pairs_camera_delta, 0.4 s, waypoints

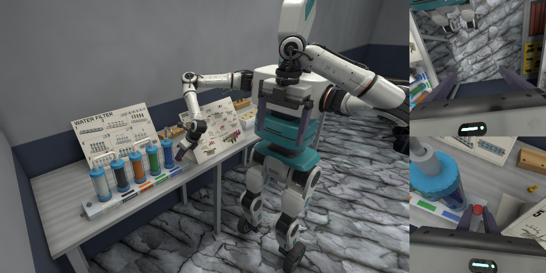R -139 110 1180, -44 60 67, 54 -42 73, 30. L 238 -9 692, 2 88 48, 66 35 -66, 128. Base. Camera 1516, -2 -88 -48

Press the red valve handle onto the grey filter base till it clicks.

R: position x=+0 y=+4 z=+2 rotation rx=-0.6 ry=+0.1 rz=-0.4 grip=-30 | L: position x=-3 y=+1 z=+0 rotation rx=+0.0 ry=+0.1 rz=-0.2 | base forward=+0 left=+0 turn_left=+0.0
